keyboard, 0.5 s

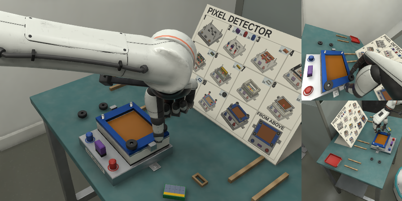R 15 517 598, -2 100 -1, 13 1 99, 22, tips 21 36 177, 22 97 178, 9 62 105, -15 57 93, -30 56 84. Base. Camera 611, -1 59 81, 100 2 0

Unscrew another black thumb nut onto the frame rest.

> w1 e31 x1 index -1 -2 0
